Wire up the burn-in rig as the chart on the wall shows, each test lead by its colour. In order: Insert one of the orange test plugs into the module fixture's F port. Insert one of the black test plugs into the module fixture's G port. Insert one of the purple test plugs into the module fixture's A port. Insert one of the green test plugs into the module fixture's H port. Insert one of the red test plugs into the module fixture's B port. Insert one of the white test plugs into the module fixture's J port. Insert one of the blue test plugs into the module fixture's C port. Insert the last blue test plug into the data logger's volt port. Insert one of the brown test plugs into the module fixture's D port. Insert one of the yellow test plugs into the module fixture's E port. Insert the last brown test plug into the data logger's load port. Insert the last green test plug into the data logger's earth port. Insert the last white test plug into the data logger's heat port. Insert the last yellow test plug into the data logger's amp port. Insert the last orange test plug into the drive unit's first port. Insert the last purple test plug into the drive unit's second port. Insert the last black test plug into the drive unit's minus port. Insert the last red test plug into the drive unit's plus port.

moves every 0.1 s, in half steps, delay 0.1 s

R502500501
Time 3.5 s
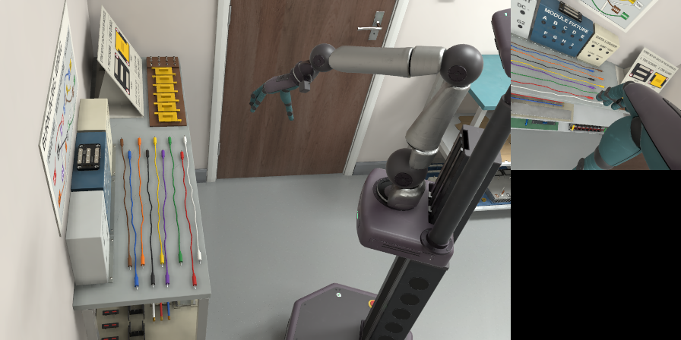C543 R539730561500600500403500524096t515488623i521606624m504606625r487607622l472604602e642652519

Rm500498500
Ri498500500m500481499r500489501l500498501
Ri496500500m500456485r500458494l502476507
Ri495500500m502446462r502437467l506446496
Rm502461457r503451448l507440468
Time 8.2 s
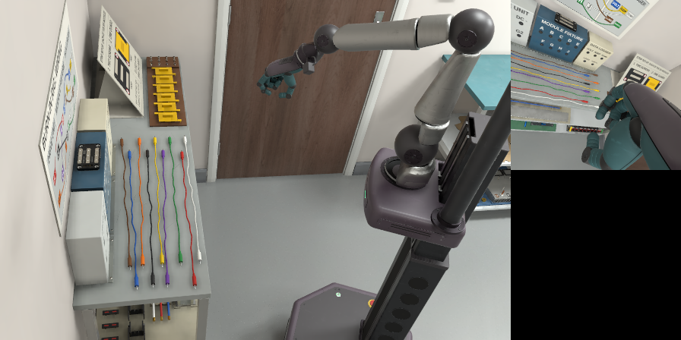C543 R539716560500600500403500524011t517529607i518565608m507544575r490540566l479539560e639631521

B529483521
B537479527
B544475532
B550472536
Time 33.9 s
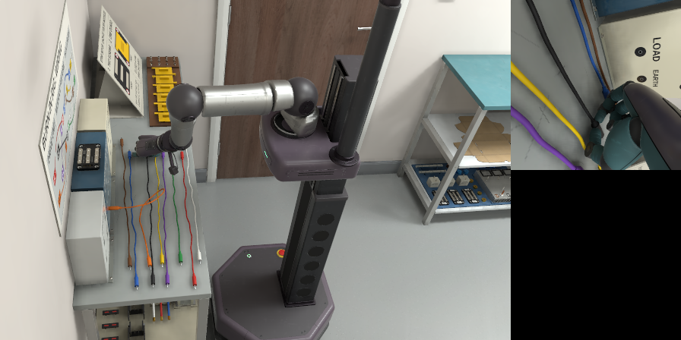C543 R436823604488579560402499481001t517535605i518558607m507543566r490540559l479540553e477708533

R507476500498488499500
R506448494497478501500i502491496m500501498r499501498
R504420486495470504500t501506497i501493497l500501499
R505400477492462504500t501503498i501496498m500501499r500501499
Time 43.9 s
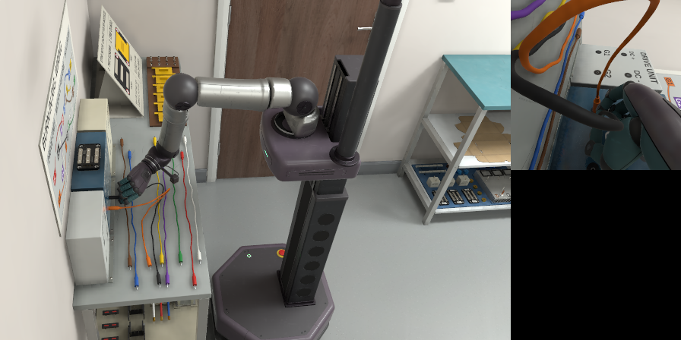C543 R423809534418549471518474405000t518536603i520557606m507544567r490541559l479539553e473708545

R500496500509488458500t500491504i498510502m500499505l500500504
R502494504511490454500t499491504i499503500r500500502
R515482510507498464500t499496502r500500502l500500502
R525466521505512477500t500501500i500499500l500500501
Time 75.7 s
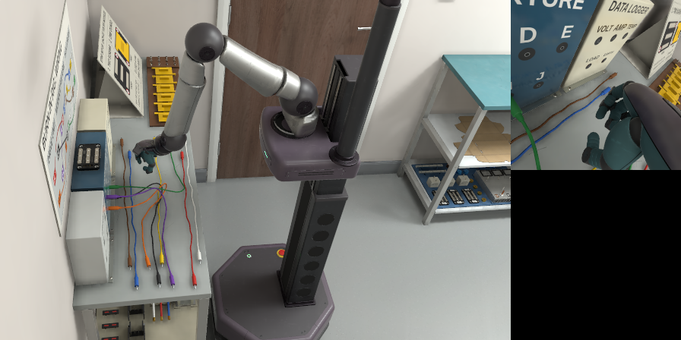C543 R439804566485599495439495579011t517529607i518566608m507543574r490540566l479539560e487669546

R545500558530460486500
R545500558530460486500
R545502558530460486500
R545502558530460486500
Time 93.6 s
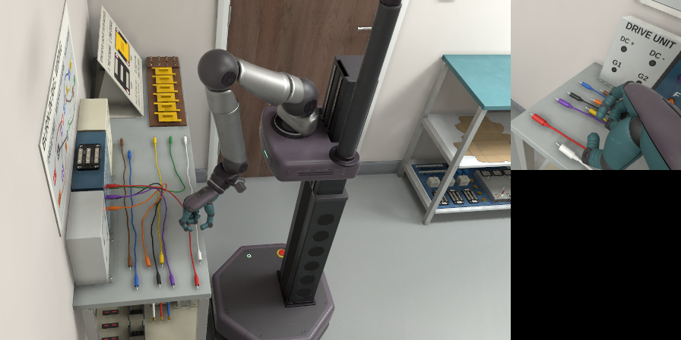C543 R491800497500591460409484463011t517528606i517565608m506543574r490540566l478539559e497674521

R531590489487526472500
R522578493490520479500
R511552498494512487500
hold
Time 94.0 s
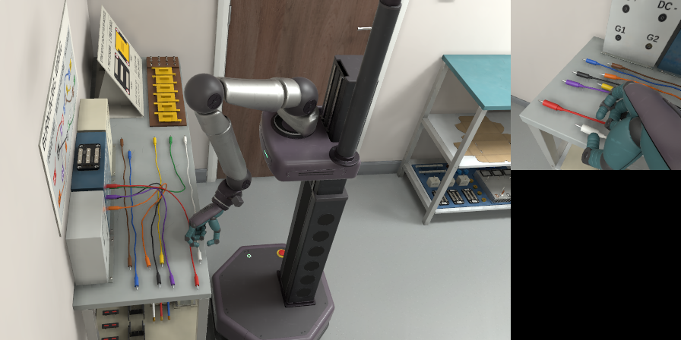C543 R496815495508587452403497478011t517528606i517565608m506543574r490540566l478539559e489690518

hold
hold
hold
hold
hold
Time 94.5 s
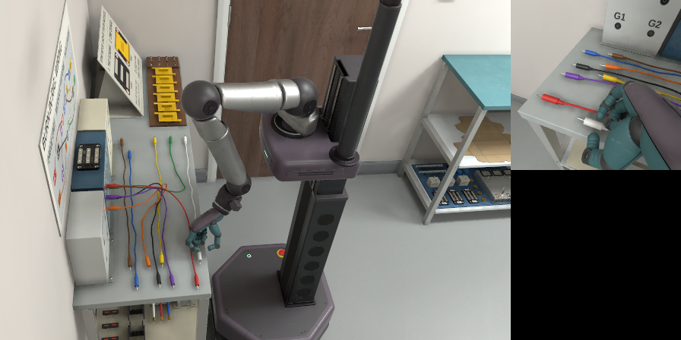C543 R496818494510587451402500480011t517528606i517565608m506543574r490540566l478539559e488694518

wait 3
R490514501500502500500t500502500
R482528498t501504498i501495498m500501499r500500499
R479540498t500503500i500497500m500501500r500500501
R484538499500502500500t501505498i501494498m500500499r500500499
R493528500t500500501i500500501m500500501r500500501
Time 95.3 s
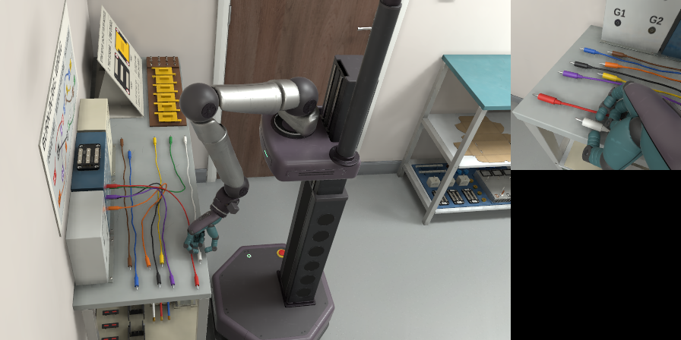C543 R495821494510587451402500481007t517531605i518563607m506543574r490540565l478539559e487697518

Rt501503499i501496498m500500499r500500499l500500499
Rt500498501i500502501m500500501r500500501l501500500
Ri499503502
R502504501498500499500i499504502l500500501
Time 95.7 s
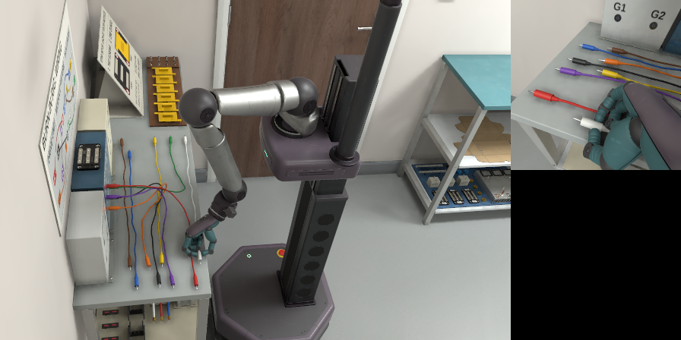C543 R493825494509587451402500481003t518534605i519560606m506543573r490540565l479539559e486700518

Ri499504502
Rt499499501r500500501
Ri499504502
Rt499504501i500497501
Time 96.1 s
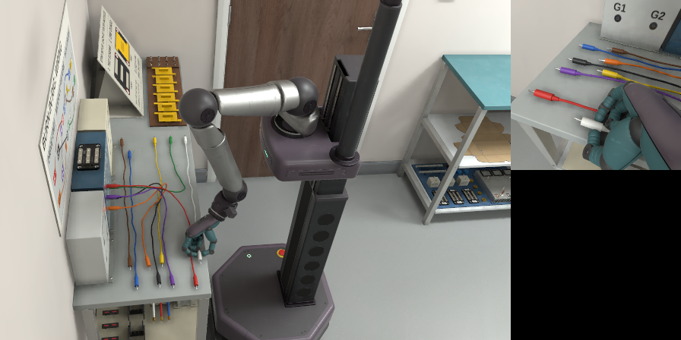C543 R493825494509587451402499482005t518532606i518561607m506543574r490540566l478539560e486700518

Ri500496501
R501506503i501495500
Rt500503500i501494500
Rt500499499i500498499
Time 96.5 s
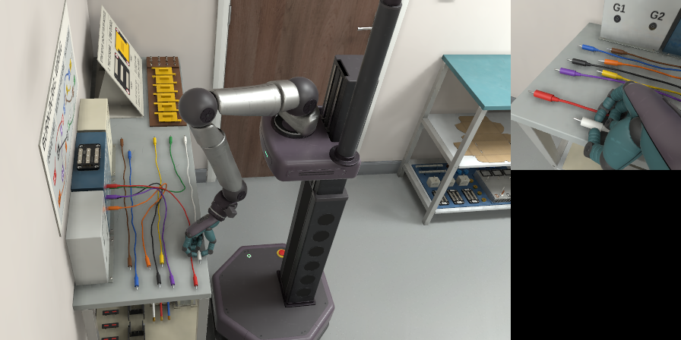C543 R493824494509587451402499482002t518535607i518560608m506543574r490540566l478539560e486700518

Rt500503497i501495497m500500498r500501499l501501498
Rt500507496i501491495m500500497r500500497
Rt501509496i502490495m500500497r500500497l501501497
Rm500500497r500500497
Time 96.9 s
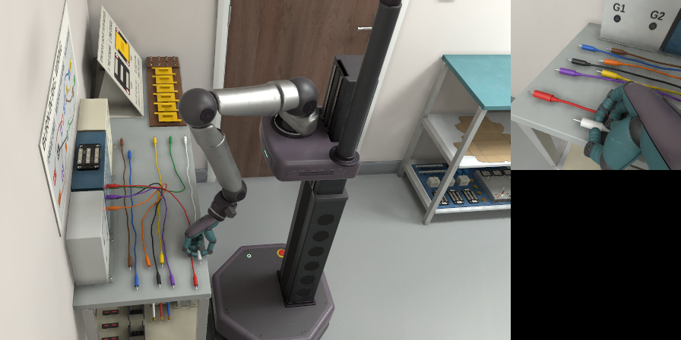C543 R493825494509587451402499482001t518535605i519558608m506543573r490540565l479539559e486700518

Rm500500497r500500497l500500498
Rm500500497l500500498
Rm500500497r500500497l500500498
hold
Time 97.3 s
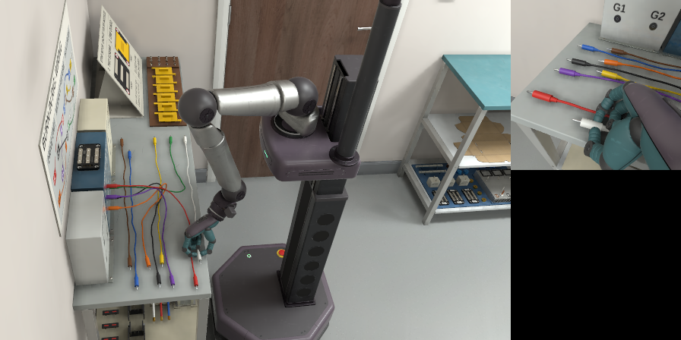C543 R492825494509587451402499481000t518536606i520557607m507543569r490540562l479540556e486700518

R506504502t500509496m500500497r500501497l501501498
hold
Rm500500497r500501497l500501498
R505492503499506497500
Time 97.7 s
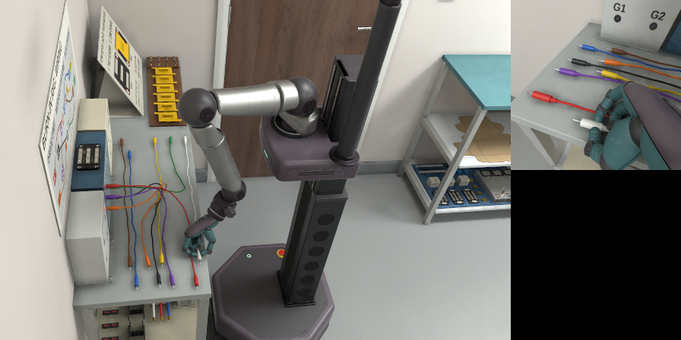C543 R493825494509587451402499481000t518536606i520557607m507544565r490541560l479541553e486700518

R504474505498512496500
R497446512498522496500m500502499r500501498l500500498
R487418520496532495500t501507497i500493497r500501498
R477394531497540493500t501504498i500495498
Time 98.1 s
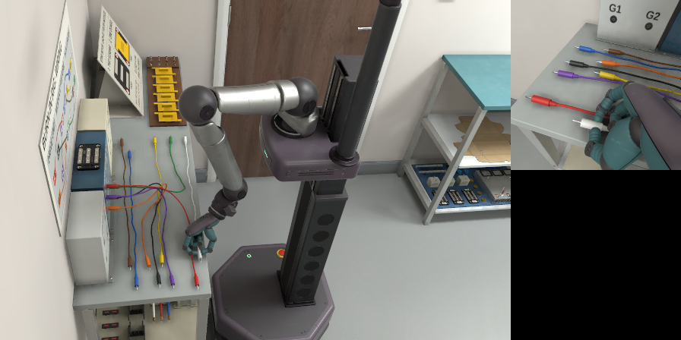C543 R493822494508586450401501486000t517536606i520557607m507544563r490542557l478541552e486697519

R469380540496546492500i500496498
R461374549496550492500l501500501e547352564
R455374557496552492500i501495497r500501500e561350571
R449386567497552491500t500506497i501494497e568360576
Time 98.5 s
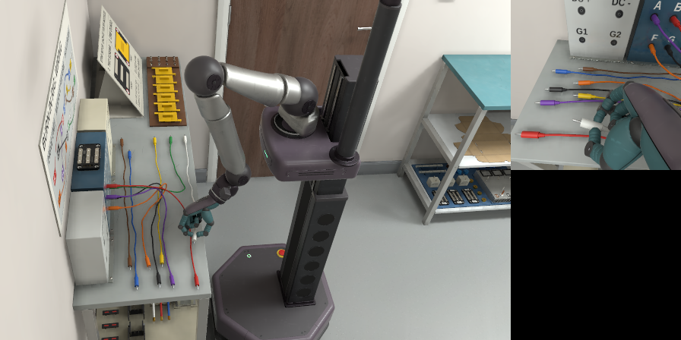C543 R488804499499585448401504510001t518535606i519557608m507545563r490542556l478541551e490678527

R443400575497552491500t500507497i501493497e568376578
R435420584495552489500i501493496e562400577
R428436591496552492500t501507497l500500499e554422571
R423454600496552492500t501505497i501495497
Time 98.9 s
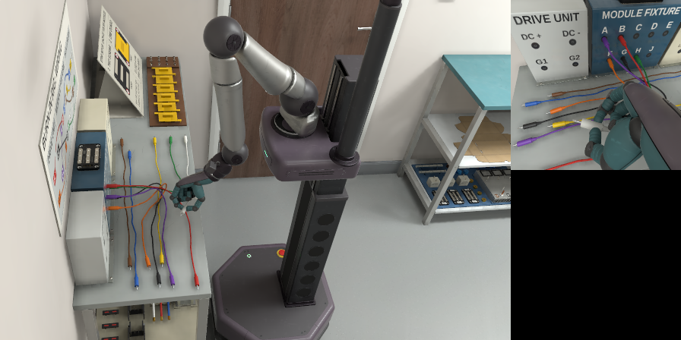C543 R478788510488584448408510537001t517535606i519557608m507545563r490543556l478541551e500657539

R415468607496554492500t501504498i501496498
R412484612497554491500l500500501
R410498615497554491500
R410512611497552491500m500499501
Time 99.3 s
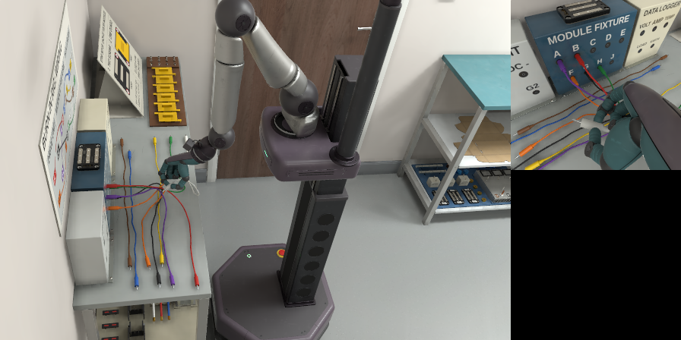C543 R465782526477584451422515561001t517535606i519557608m507545563r490543556l478541551e505650549

R411526607496552492500
R414542599496552492500
R415558590496554492500t501505498
R417576579497554491500t501506497i501495497l501500500
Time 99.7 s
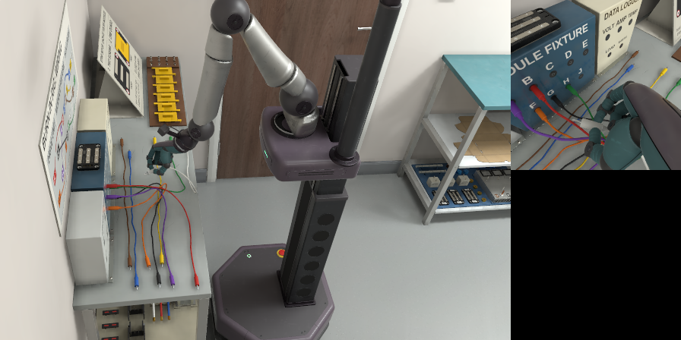C543 R450785543468584456444520580000t517535606i519557608m507544564r490543556l478541551e501652553

R419590569497554491500t501507497i501494497m500501499
R419596557498550492500t501508496i501493496
R423594545497546493500t501509496i501492496
R428580529499536494500i501491496
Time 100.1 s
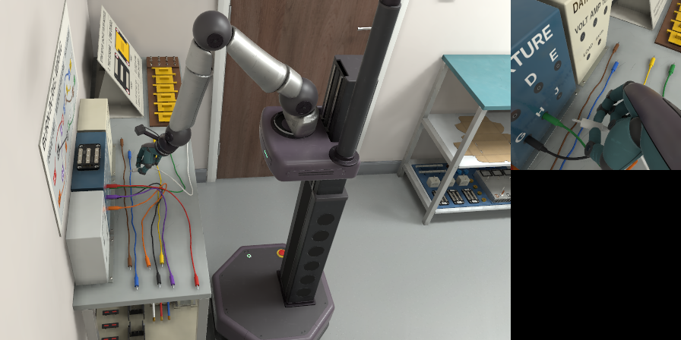C543 R438797553462585464467524591000t518535606i519557608m507545563r490543556l478542551e490664548

R440562515498528496500
R458540506499518497500
R476522504i502492495
Rt500506497i501495497l500500499
